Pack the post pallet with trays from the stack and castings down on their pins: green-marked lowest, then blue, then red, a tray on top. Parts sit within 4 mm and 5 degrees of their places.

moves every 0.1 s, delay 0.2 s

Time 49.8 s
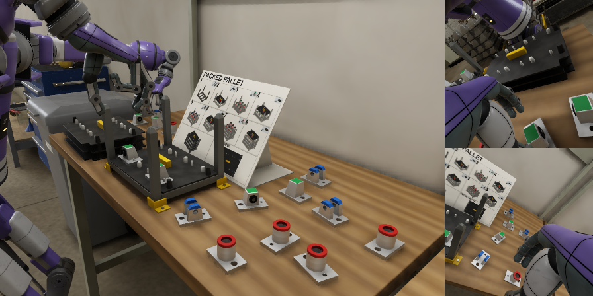C521 R455537396500600500590500544045t515517624i523577625m506577625r490540566e379523350 L431593603499600499545501589051t515486624i524420625m506420625r490460566e383532591

L500510500
L500520499
L500525499
L500523500
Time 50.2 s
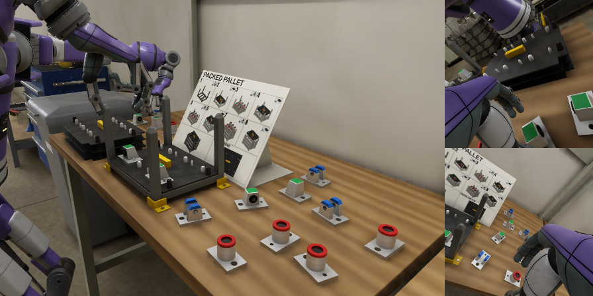C521 R455536396500600500590500544045t515517624i523577625m506577625r490540566e379523350 L431595603500600500545500589051t515486624i524420625m506420625r490460566e383533591

L500517500
L500510500
L500505500
hold
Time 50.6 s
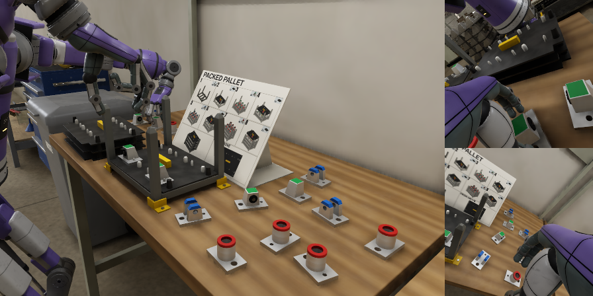C521 R455537396500600500590500544045t515517624i523577625m506577625r490540566e379523350 L431604602500600500545500589051t515486624i524420625m506420625r490460566e385537590

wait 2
Lt500494500i500506500m500505500
Lt500489500i500511500m500511500
Lt500488500i500512500m500511500
Lt500489500i499507500m500510500
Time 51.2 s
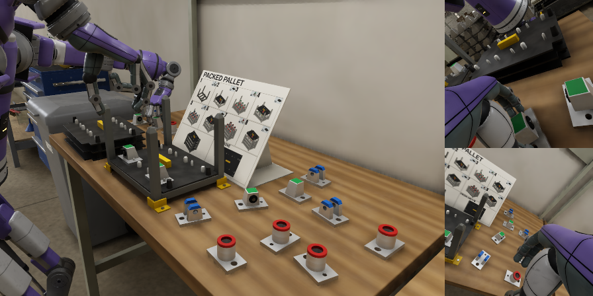C521 R455537396500600500590500544045t515517624i523577625m506577625r490540566e379523350 L431604602500600500545500589049t515486624i524421625m506421625r490460566e386538589

Lt500491498i499504499m500503499r500500499
Lt502478493i498511497m499509496r500500497
Lt504465485i498518494m499516493
Lt504464485i498519494m499517493r500500497
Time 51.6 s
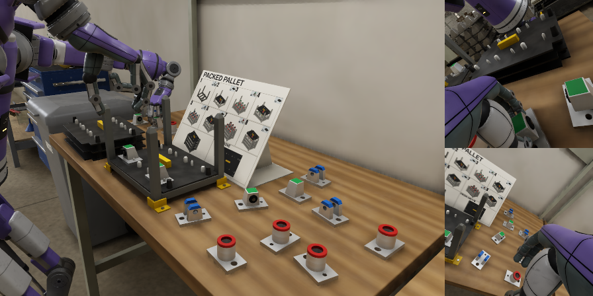C521 R455537396500600500590500544045t515517624i523577625m506577625r490540566e379523350 L431604602500600500545500589029t515475625i524431625m507431625r490460566e386538589

Lt504464484i498522493m499519492r500500497
Li497522493
L500493500t504465485i497521493m499519493r500500497
L500482499t503467487i497519494m500517494r500499497
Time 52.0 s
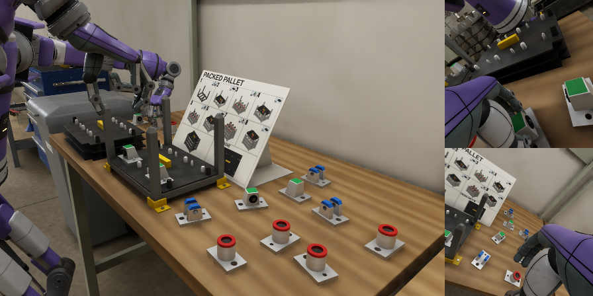C521 R455537396500600500590500544045t515517624i523577625m506577625r490540566e379523350 L431604602500600500545500589026t515472624i524432625m506432624r490460562e386538589

L500467496500497499500t503470489i498517495m500515495
L499455490500493500500t502474491i499515496m500513495r500499497e477478512
L497452480500489500500t502477492i499513496m500511495r500499498e474477515
L497457467500487500500t501480494i499512497m500510496r500499498
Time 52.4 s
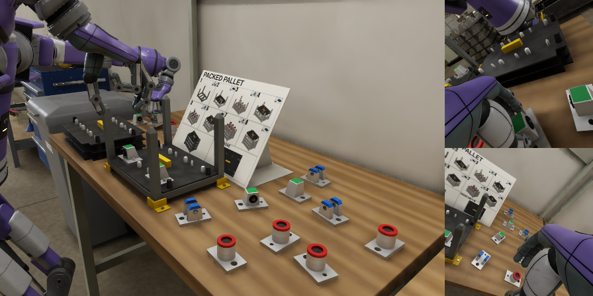C521 R456537396500600500590500544045t515517624i523577625m506577625r490540566e379523350 L432598602500600500544500590026t515473624i523432625m506432625r490459559e383535591

L496468456500487500500t501482495i498511497m500509497r500499499
L495476449499487500500i498510497r500499499
L495485445499487500500t502480494
L496491444499487500500t502478493i499511497m499510496
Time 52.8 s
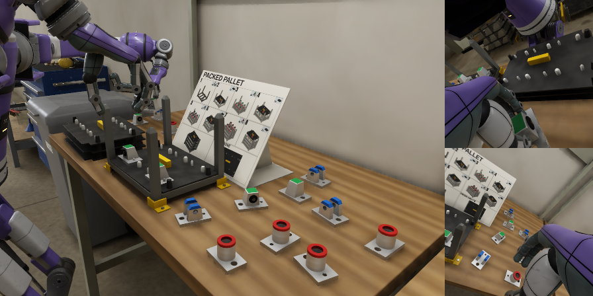C521 R455537396500600500590500544045t515517624i523577625m506577625r490540566e379523350 L430581590501600502528498596026t515474624i524433625m506432625r490458556e371527597

L497494443498487500500t503474491i499513496m499512495
L498496442498487500500t503471490i498515496m499513495e494497501
L499498441498486500500t503470489m500514495e499497500
L501499443499487500500i498516495e505498499
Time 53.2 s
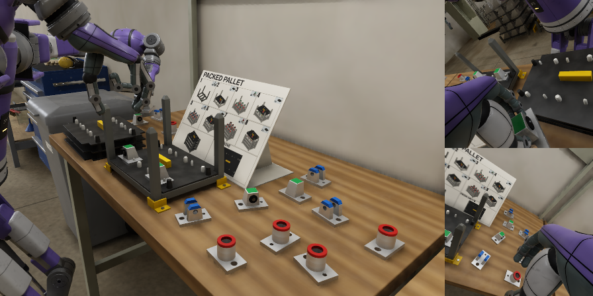C521 R455537396500600500590500544045t515517624i523577625m506577625r490540566e379523350 L429576567500600502511498599026t515474624i524433625m506433625r490457556e363527599

L503500442499487500500t503471489i498515495
L506499441499487499500t503472490m499513494
L507500443499487499500t503475491i498513496m499512495
L509500442499487500500t503476492
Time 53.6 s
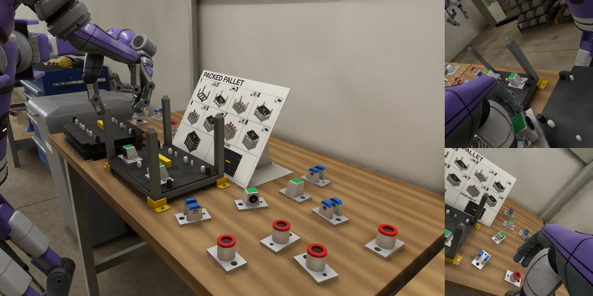C521 R455537396500600500590500544045t515517624i523577625m506577625r490540566e379523350 L429575543500600501492498600026t515474624i524433625m507432625r490457556e365526599

L511500442499487500500t503477492i499512496m500510496e536497488
L513501443499487499500t502477493i499512497e539495484
L514501444499487499500t502478493e542496480
L515501443499487499500e546497474
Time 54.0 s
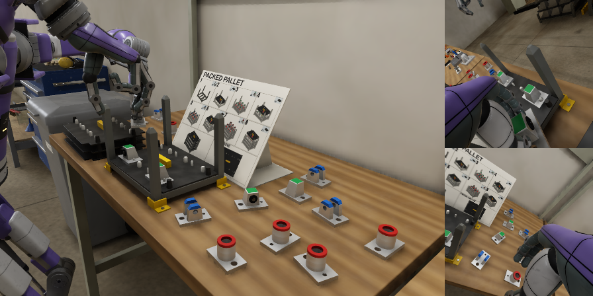C521 R455537396500600500590500544045t515517624i523577625m506577625r490540566e379523350 L432575520499600501473499596026t515474624i523433625m506433625r490457556e377526595

L516504443499487500500e548499469
L517504444499487499500e546499464
L517509447500487499500
L515514450500487499500
